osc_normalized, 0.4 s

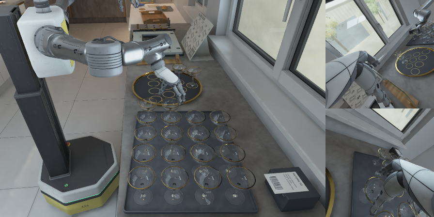R 547 -408 140, 0 1 -100, 59 -81 -1, 104, tips 9 -10 133, 25 112 135, 6 113 136, -11 113 132. L 517 347 384, 23 -21 -95, -71 63 -31, 104, tips 9 10 133, 25 -112 135, 6 -113 135, -11 -113 131. Base. Camera 227 -1237 704, 26 77 -58, 95 -32 0

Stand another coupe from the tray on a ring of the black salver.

[-0.006, 0.002, -0.132, 0.001, 0.003, -0.013, -1.00, 0.000, 0.000, 0.000, 0.000, 0.000, 0.000, 0.000, 0.000, 0.000, 0.000, 0.000, 0.000, 0.000, 0.000, 0.000, 0.000, 0.000, 0.000, -1.00, 0.000, 0.000, 0.000, 0.000, 0.000, 0.000, 0.000, 0.000, 0.000, 0.000, 0.000, 0.000, 0.000, 0.000, 0.000]
